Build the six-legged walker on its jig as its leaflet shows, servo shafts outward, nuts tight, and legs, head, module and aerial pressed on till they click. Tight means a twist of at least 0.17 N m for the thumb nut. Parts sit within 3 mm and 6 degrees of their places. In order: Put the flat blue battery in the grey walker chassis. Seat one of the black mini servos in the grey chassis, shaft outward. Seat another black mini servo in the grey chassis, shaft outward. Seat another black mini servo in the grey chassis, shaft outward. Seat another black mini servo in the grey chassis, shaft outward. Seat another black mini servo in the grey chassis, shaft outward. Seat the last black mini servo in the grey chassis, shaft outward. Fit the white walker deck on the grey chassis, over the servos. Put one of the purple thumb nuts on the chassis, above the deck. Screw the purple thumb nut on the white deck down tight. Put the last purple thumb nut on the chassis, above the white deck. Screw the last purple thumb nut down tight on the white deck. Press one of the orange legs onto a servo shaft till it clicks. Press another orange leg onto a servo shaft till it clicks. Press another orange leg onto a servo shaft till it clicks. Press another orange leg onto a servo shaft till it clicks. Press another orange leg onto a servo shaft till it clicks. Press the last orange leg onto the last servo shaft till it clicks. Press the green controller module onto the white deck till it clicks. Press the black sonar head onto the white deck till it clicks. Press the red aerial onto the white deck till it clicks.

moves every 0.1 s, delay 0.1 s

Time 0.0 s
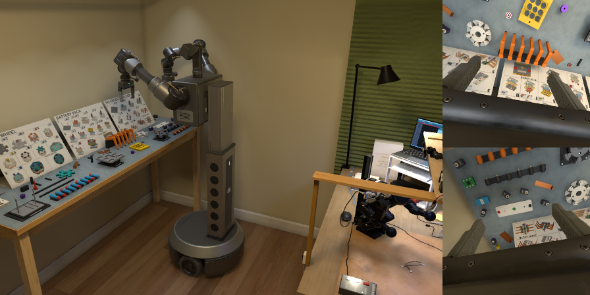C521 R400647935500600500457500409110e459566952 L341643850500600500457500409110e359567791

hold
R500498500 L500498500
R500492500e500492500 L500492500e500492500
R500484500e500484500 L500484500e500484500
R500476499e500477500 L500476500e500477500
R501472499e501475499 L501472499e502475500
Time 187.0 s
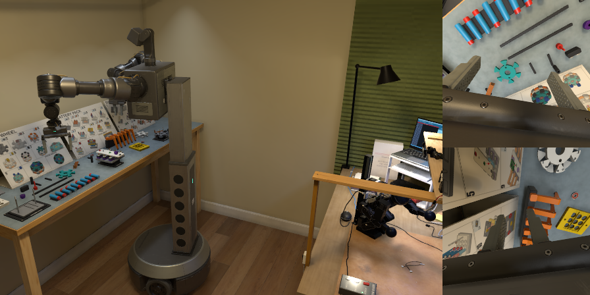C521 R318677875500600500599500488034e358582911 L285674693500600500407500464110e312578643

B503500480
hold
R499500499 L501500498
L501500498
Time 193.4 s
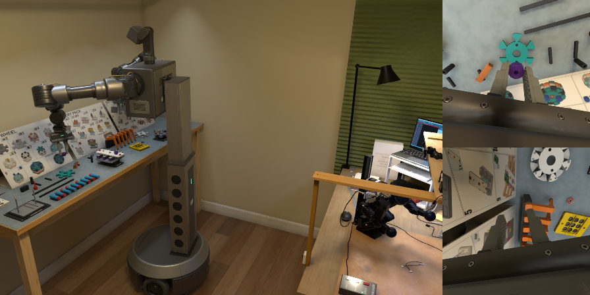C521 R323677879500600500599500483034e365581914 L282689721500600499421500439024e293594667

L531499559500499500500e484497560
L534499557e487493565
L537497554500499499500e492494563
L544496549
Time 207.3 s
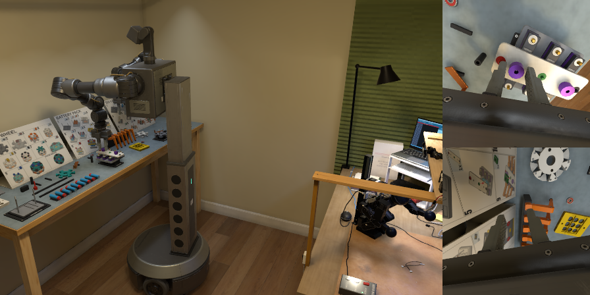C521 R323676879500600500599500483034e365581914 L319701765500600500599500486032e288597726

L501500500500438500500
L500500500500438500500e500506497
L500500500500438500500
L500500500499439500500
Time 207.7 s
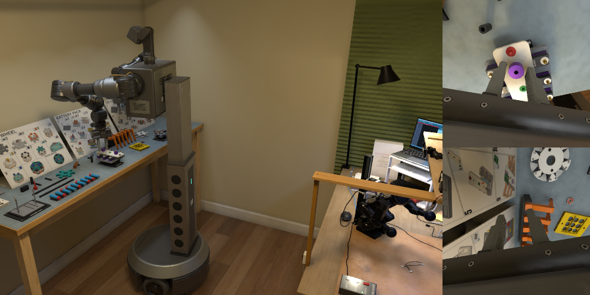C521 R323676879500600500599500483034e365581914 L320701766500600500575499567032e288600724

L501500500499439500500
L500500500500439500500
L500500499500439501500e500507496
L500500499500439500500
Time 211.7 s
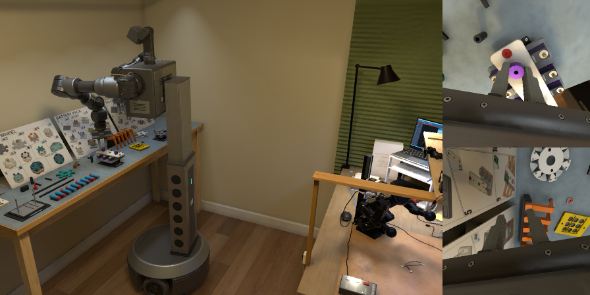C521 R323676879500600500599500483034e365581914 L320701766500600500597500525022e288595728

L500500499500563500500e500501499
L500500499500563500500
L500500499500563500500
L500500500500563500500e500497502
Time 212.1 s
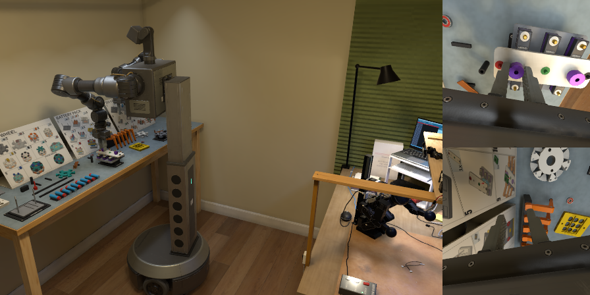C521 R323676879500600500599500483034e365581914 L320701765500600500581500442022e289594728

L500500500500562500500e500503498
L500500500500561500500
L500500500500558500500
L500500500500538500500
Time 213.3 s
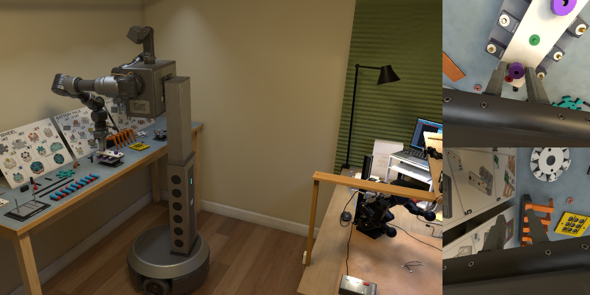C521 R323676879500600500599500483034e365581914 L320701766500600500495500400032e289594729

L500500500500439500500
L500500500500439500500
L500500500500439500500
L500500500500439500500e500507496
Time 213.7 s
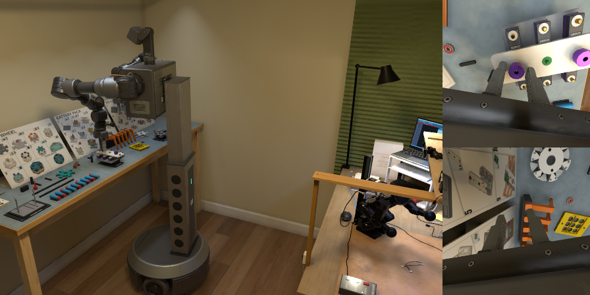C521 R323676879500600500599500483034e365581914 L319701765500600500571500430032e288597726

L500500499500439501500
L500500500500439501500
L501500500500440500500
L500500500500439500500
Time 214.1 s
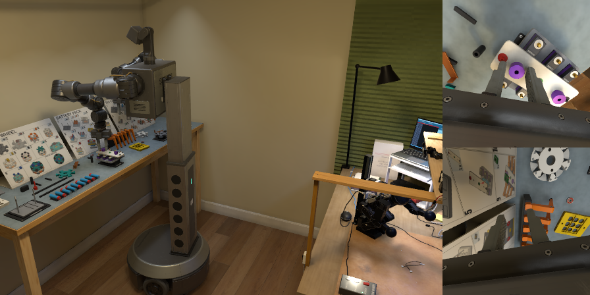C521 R323676879500600500599500483034e365581914 L319701765500600500600500508032e288601724

L500500500500439500500e500507496
L500500499500439500500
L501500500500439500500
L501500500500439500500e501507498
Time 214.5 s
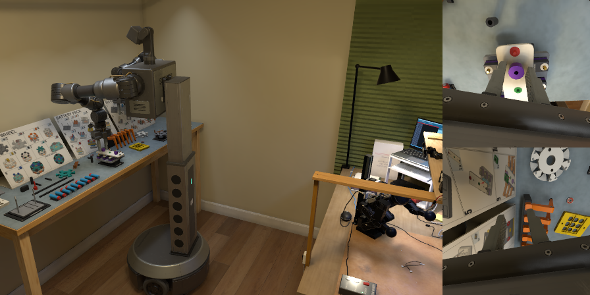C521 R323676879500600500599500483034e365581914 L319701765500600500559500581032e288604722

L500500500500439501500
L500500499500439500500
L500500500500438500500e500499501
L500500500500438500500e500494504
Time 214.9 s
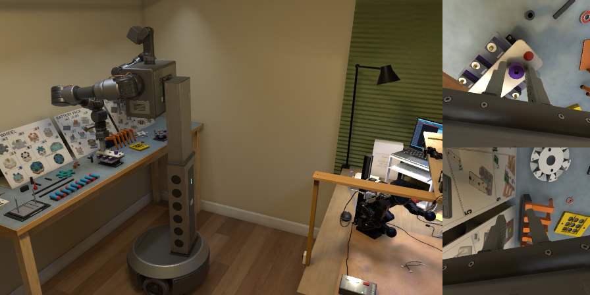C521 R323676879500600500599500483034e365581914 L320701765500600500477500597032e288607720

L500500500500438500500
L501500500500439500500
L500500500500439500500e500500501
L500500500500439500500e499492504
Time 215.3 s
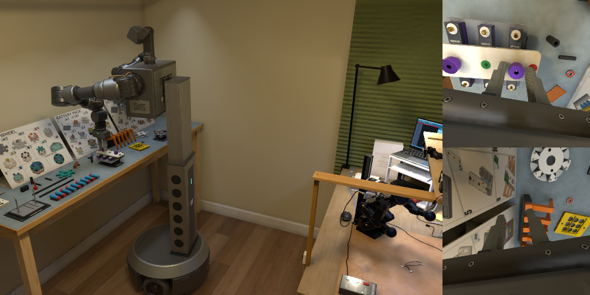C521 R323676879500600500599500483034e365581914 L320701766500600500406500535032e288607720

L500500499500439500500
L500500500500440500500
L500500500500443499500e500506496
L500500500500462499500
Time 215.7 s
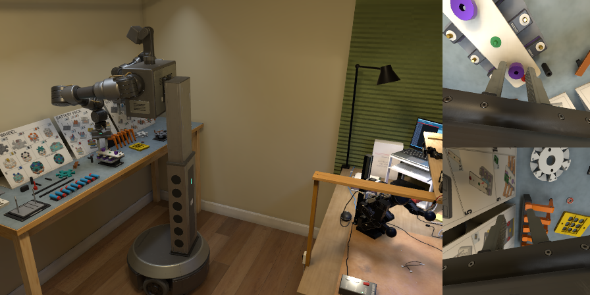C521 R323676879500600500599500483034e365581914 L320702766500600500412500453032e288608720

L500500499500484500500
hold
hold
L500500500500501500468
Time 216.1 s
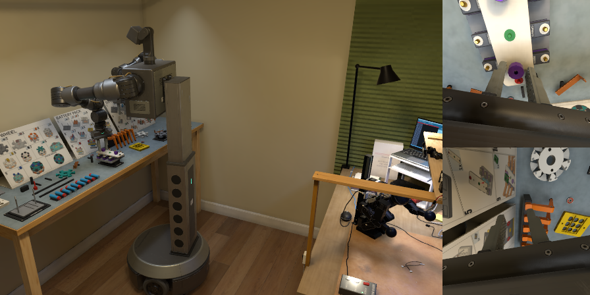C521 R323676879500600500599500483034e365581914 L320702765500600500426500433032e288608720

hold
hold
hold
L500499500500504500500
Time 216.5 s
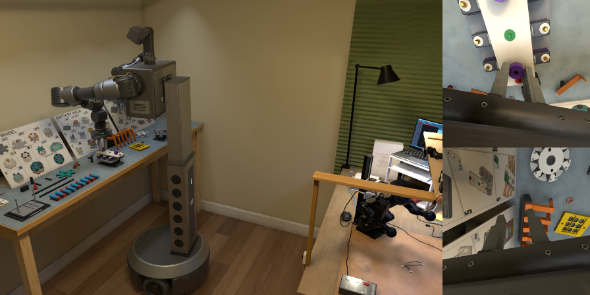C521 R323676879500600500599500483034e365581914 L319702766500600500425500434023e288608720

L500500500500524500500
L500500500500547500500
L500500500500560500500
L500500500500562500500e500490506
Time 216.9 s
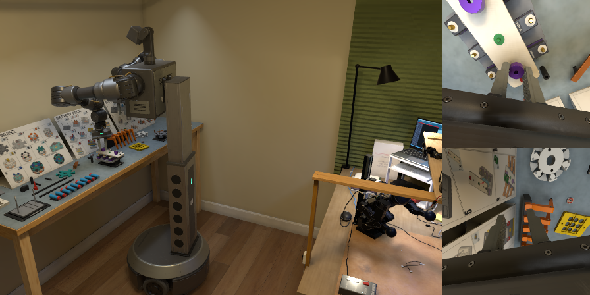C521 R323676879500600500599500483034e365581914 L320702766500600500402500482023e288607721

L500500500500562500500
L500500499500562500500
L500500499500563500500
L500500499500563500500e500490506
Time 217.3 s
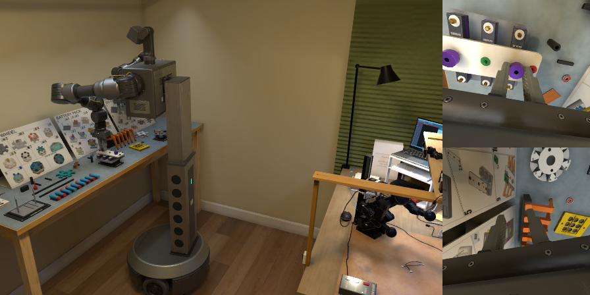C521 R323676879500600500599500483034e365581914 L320702766500600500417500555022e288604722

L500500499500562500500
L500500499500562500500
L500500500500562500500
L500500500500562500500e501490507
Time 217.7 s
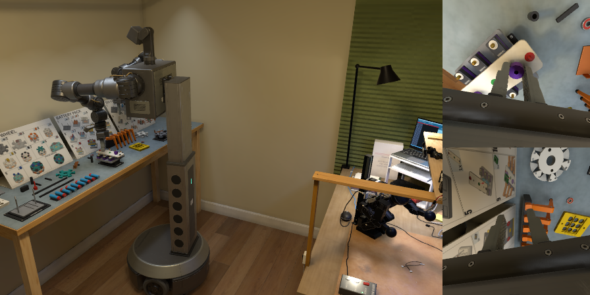C521 R323676879500600500599500483034e365581914 L320702765500600500490500599022e288600724

L500500500500562500500
L500500500500562500500
L500500500500562500500
L500500500500563500500e501490507
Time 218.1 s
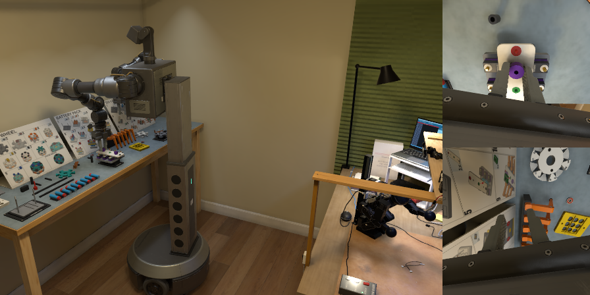C521 R323676879500600500599500483034e365581914 L320702765500600500569500572022e288597727

L500500500500563500500
L500500500500562500500e500496502
L500500500500562500500e499503497
L500500499500563500500
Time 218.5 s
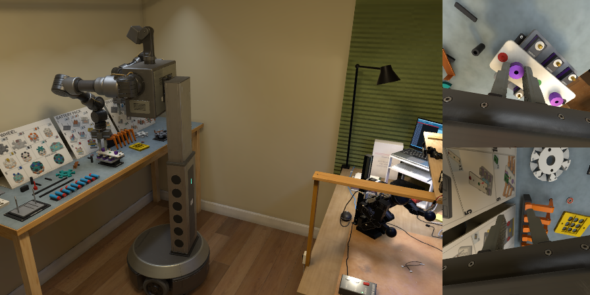C521 R323676879500600500599500483034e365581914 L320702765500600500600500492022e289594729

L500500500500562500500
L500500500500562500500e499500499
Re499498499 L500500500500563500500
L500500499500562500500
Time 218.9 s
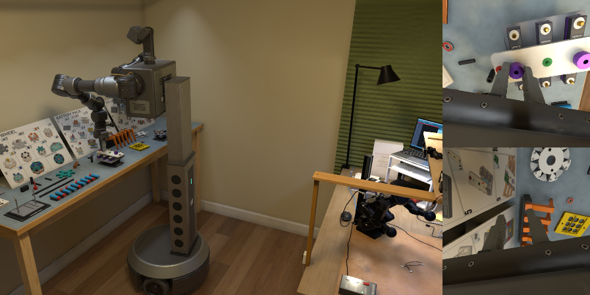C521 R323677879500600500599500483034e365581914 L319702765500600500558500418022e289594729

L500500500500563500500
L500500499500559500500
L500500499500538500500
L500500499500516500500
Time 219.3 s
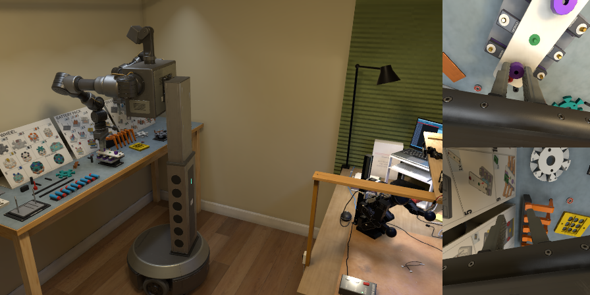C521 R323676879500600500599500483034e365581914 L319702765500600500475500403022e289591730

hold
hold
L501500500500494500510
L501500500500485500500
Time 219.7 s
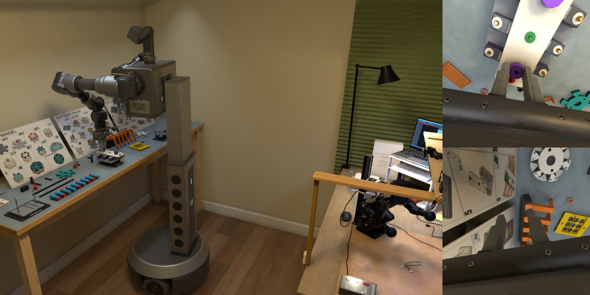C521 R323676879500600500599500483034e365581914 L319702765500600500473500404022e289591731

L501500500500467500500
L500500499500450500500
L500500499500441500500
L499500500500439500500
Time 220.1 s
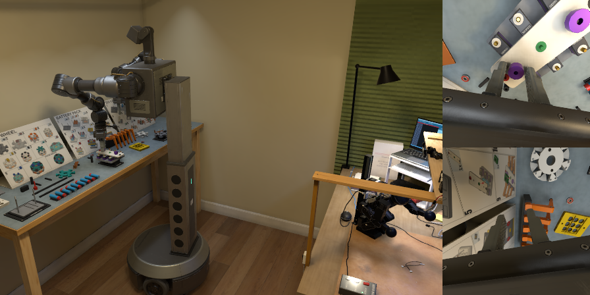C521 R323676879500600500599500483034e365581914 L320702765500600500535500406032e289595728

L500500501500438500500e499507496
L500500500500439500500
L500500499500439500500
L498501495499439500500
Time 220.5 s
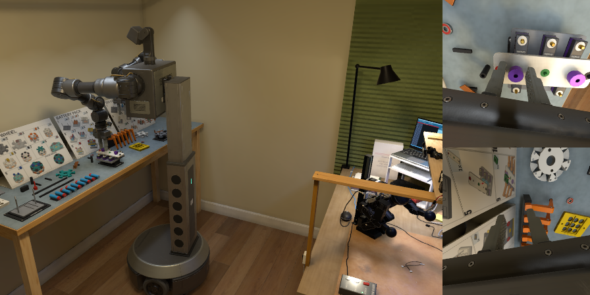C521 R323677880500600500599500483034e365581914 L320702766500600500590500456032e288597727

L499500498500439500500
L499500498500438500500e500506496
L500500499500439500500
L501500501500439500500
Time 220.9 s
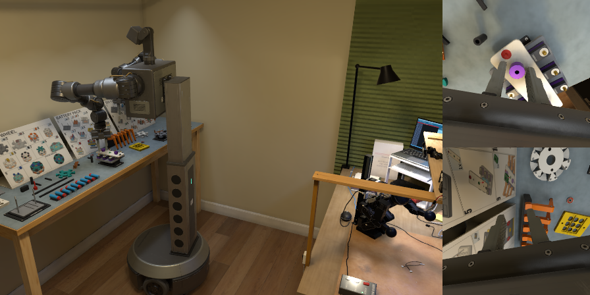C521 R323676879500600500599500483034e365581914 L319702765500600500592500539032e288601724

L501500501500438500500
L500500500500439500500
L500500499500439500500e501507498
L500500499499439500500
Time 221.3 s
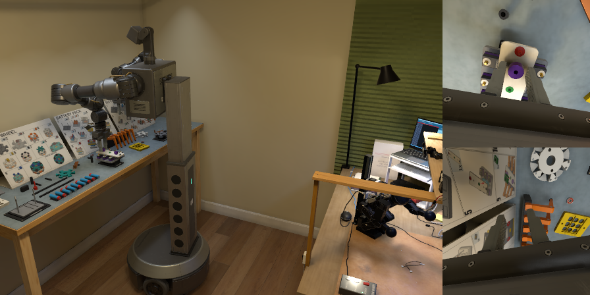C521 R323676879500600500599500483034e365581914 L320702765500600501530499596032e288605721

L500500500500439500500
L500500501500439500500
L500500500500439500500e500500500
L500500500500438500500e500493505
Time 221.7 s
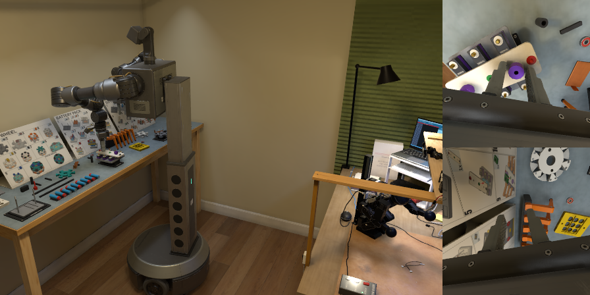C521 R323676879500600500599500483034e365581914 L319702766500600500438500579032e288608720

L500500499500438500500
L499500498499439500500
L500500499500439499500e500501499
L500500500500438500500e499493504
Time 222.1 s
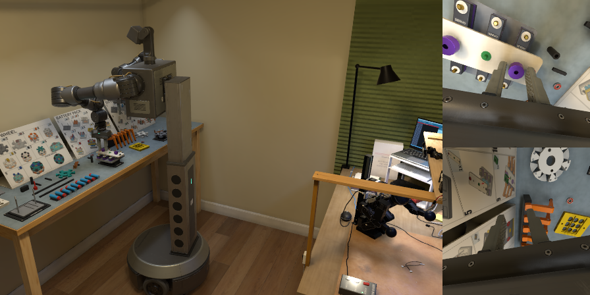C521 R323676879500600500599500483034e365581914 L319702766500600500400500503032e288607720

L500500499500439500500
L501500501500442500500e500502499
L501500500500462500500
hold
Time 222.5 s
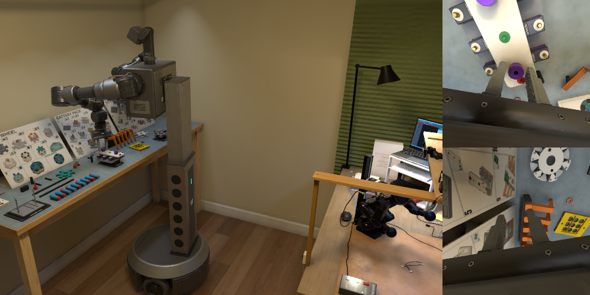C521 R323676879500600500599500483034e365581914 L320702766500600500424500435032e288607721

hold
hold
L500500500500500500468
hold
hold
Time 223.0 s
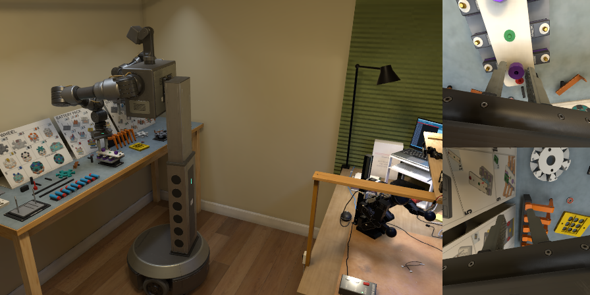C521 R323676879500600500599500483034e365581914 L320702765500600500425500433032e288607721

hold
hold
hold
L500500500500513500500
L500500500500537500500
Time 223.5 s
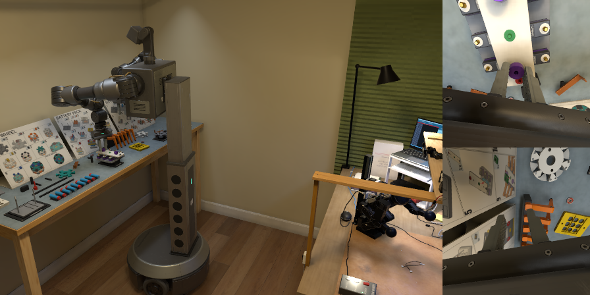C521 R323676879500600500599500483034e365581914 L320702765500600500425500433023e288607721

L500500500500555500500
L500500500500561500500e499492503
L500500499500563500500
L500500499500562500500e500489506
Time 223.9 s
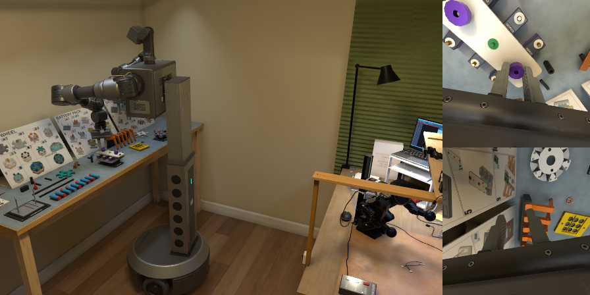C521 R323676879500600500599500483034e365581914 L320702766500600500400500492022e288605722

L500500499500563500500
L500500499500562500500
L500500499500563500500
L500500499500564500500e501490507
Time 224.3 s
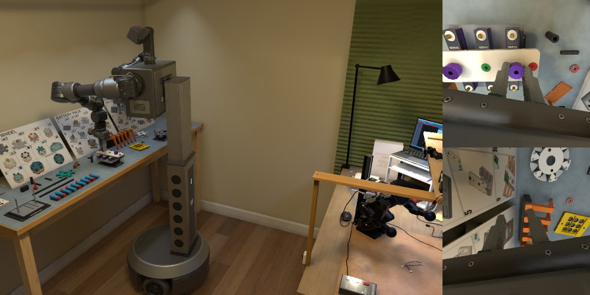C521 R323676879500600500599500483034e365581914 L320702766500600500430500571022e288602723

L500500500500563501500
L500500500500563501500
L499500499500555501500
L499500499500538500500
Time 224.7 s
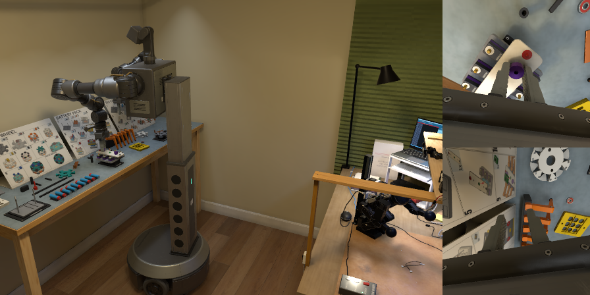C521 R323676879500600500599500483034e365581914 L320702766500600500521500598022e288598726

L499500499500527500500e500494503
L500500499500522500500
L500500499500492500500
hold
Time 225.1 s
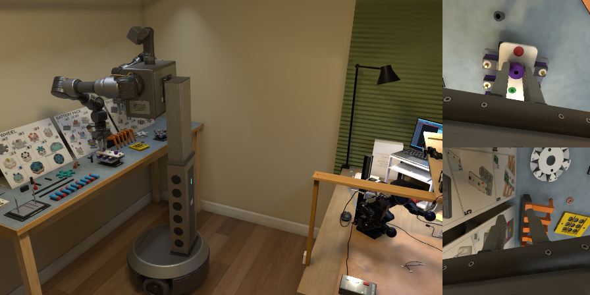C521 R323676879500600500599500483034e365581914 L320702765500600500553500585022e288597727

L500500500
hold
hold
L500500500500499500512
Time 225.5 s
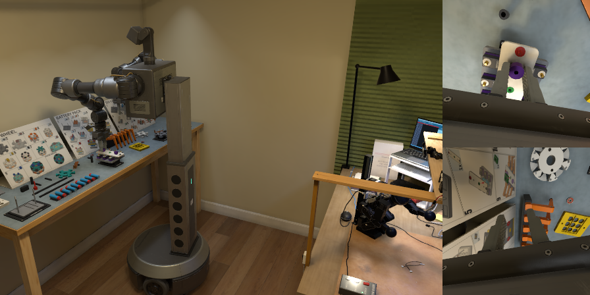C521 R323676879500600500599500483034e365581914 L320702765500600500540500592022e288597727

hold
hold
hold
hold
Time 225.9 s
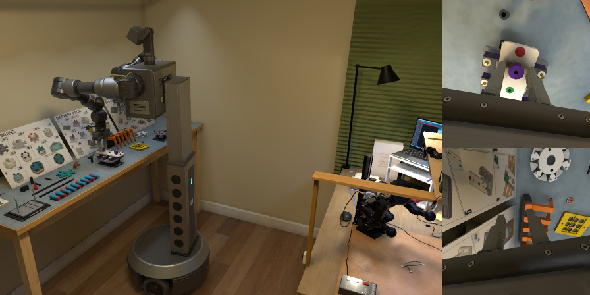C521 R323676879500600500599500483034e365581914 L320702765500600500539500592034e288597726

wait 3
R498502492500497500495 L500492500
R495505482500491500500 L499482499
R490509466500479500500 L495467497
R486513452500468500500 L489459492
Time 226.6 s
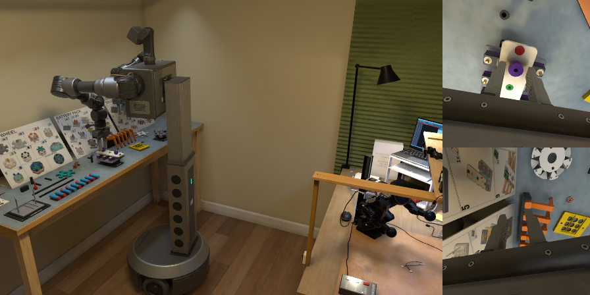C521 R322677876500600500599500488029e362581912 L319699765500600500539500592034e288594726

R482516442500456500500e451506464 L472470482
R482517439500450500500e450505458 L458490472
R481517437500447500500e452506454 L452503462
R481517438500449500500e456509451 L456504456
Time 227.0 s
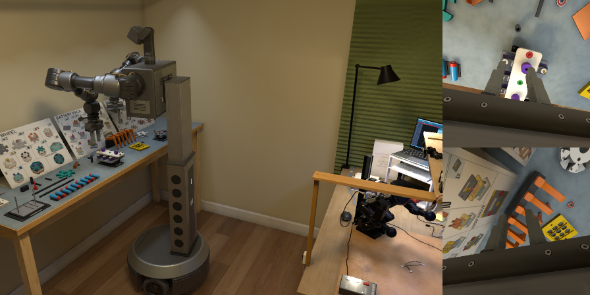C521 R316683855500600500590500544029e344584899 L310687759500600500539500592034e286583714

R483519442500457500500e461513449 L464499450
R486521448499467501500e469516453 L472491446
R492521465499481501500 L479486443e511494434
R496517482 L483483443e516495433
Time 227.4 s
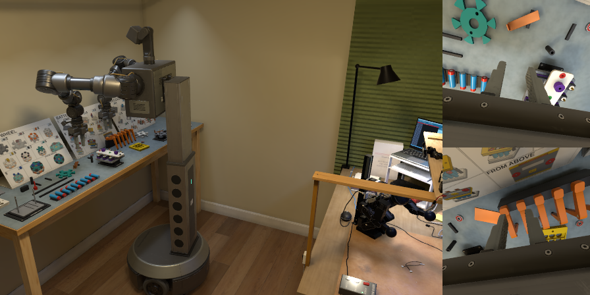C521 R308692831501600500548499588029e328589878 L294687739501600500539500592034e287581691

R498510495 L485482442
L484481443e524494441
L485482446e526498446
L486485449
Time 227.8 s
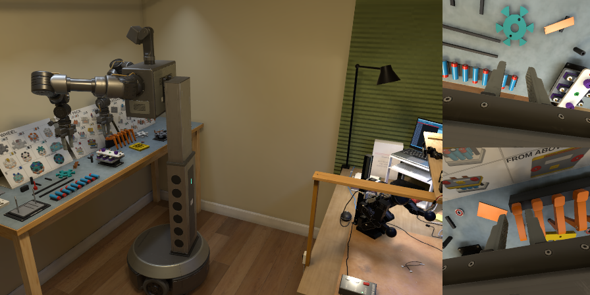C521 R307696827500600500542500591029e325592874 L286679713500600501539499592034e298579659

L489489462
L493492475
L497496489
hold
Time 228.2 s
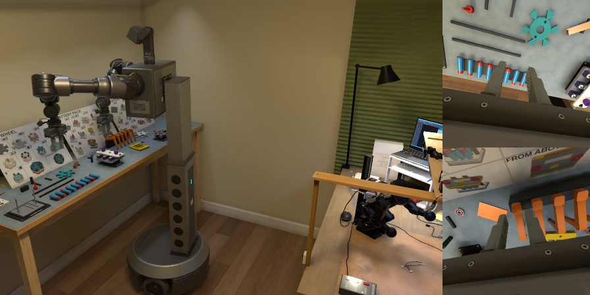C521 R307696826500600500542500591029e325592874 L283675699500600501540499592034e304578650

hold
hold
R501504499
R501509499
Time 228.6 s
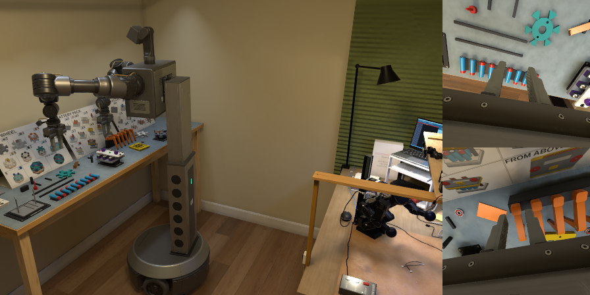C521 R307696827500600500543500591029e325592874 L282675699500600500539500592034e304578649

R501517500 L500500500
R500521501
R500519500
R500513500
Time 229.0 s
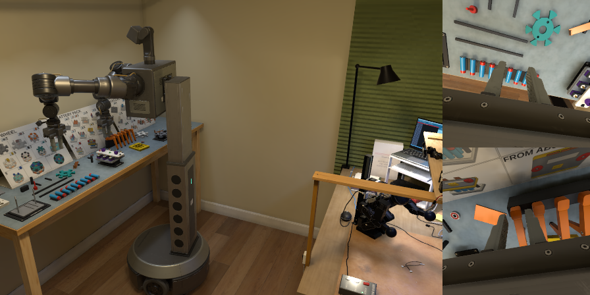C521 R307703827500600500542500591029e325599873 L282675699500600500539500592034e304578649

hold
R500502500
hold
hold
